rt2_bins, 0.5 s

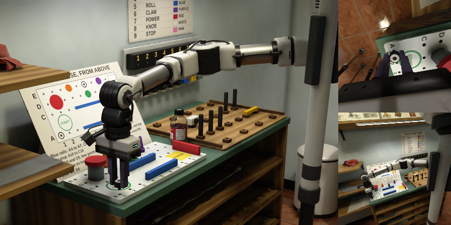R 288 641 50, 0 -1 -100, 90 43 -1, 24. Base. Camera -830 1109 568, 85 -46 -27, -48 -88 1

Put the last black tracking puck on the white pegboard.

0 126 128 124 128 128 128 255 128 128 128
